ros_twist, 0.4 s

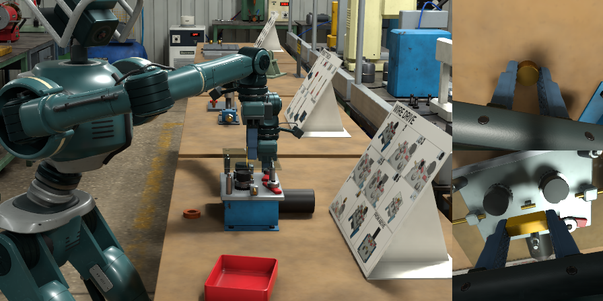R 454 57 151, 0 0 -100, -44 90 0, 43. L 408 272 15, 1 0 -100, 42 -91 0, 25. Base. Camera 1095 -1500 554, -40 89 -23, 91 41 1

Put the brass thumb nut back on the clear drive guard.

right_twist: {linear: {x: 0.000, y: -0.001, z: -0.030}, angular: {x: 0.00, y: 0.00, z: 0.00}}
right_gripper: {position: 0.033}
left_twist: {linear: {x: 0.000, y: 0.000, z: 0.001}, angular: {x: 0.00, y: 0.00, z: 0.01}}
left_gripper: {position: 0.000}
cmd_vel: {linear: {x: 0.000, y: 0.000}, angular: {z: 0.000}}
